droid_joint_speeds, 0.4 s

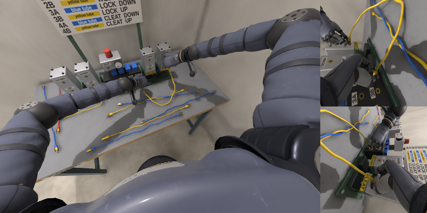R joints 108 44 -140 84 8 15 35, 670 -246 139, 67 -3 -74, 5 100 0, 3, tips 9 35 123, 16 59 126, 7 45 63, -10 43 56, -22 41 50. L joints 71 16 -97 78 33 -30 -3, 649 -50 53, 65 9 -75, -14 99 -1, 0, tips 17 -36 123, 16 -58 125, 7 -45 63, -10 -43 56, -22 -42 51. Torso joints 755. Base. Camera 115 -22 601, 50 -16 -85, -30 -95 0

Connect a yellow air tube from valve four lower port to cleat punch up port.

[0.00, 0.00, 0.00, 0.00, 0.00, 0.00, 0.00, 1.00, 0.000, 0.000, 0.000, 0.000, 0.000, 0.000, 0.000, 0.000, 0.000, 0.000, 0.000, 0.000, 0.000, 0.000, 0.000, 0.01, -0.02, 0.00, -0.02, 0.02, 0.00, -0.01, 1.00, 0.000, 0.000, 0.000, 0.000, 0.000, 0.000, 0.000, 0.000, 0.000, 0.000, 0.000, 0.000, 0.000, 0.000, 0.000, 0.000, 0.000, 0.000, 0.000]
